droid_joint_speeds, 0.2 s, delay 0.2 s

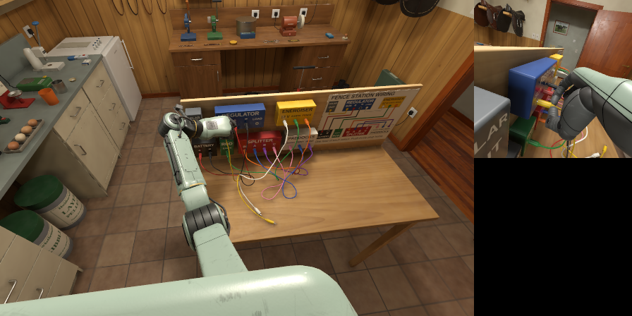R joints -107 47 61 -61 -94 98, 75 744 260, 30 42 -86, 94 -1 33, 0, tips 22 44 128, 26 65 131, 8 53 78, -14 50 70. Torso joints 729. Base. Head 83 48. Camera 40 75 847, 8 67 -74, 99 -12 0

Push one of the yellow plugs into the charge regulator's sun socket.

[0.00, 0.04, -0.09, 0.00, 0.02, 0.04, 1.00, 0.000, 0.000, 0.000, 0.000, 0.000, 0.000, 0.000, 0.000, 0.000, 0.000, 0.000, 0.000, 0.000, 0.000, 0.000, 0.00, 0.00, 0.00]
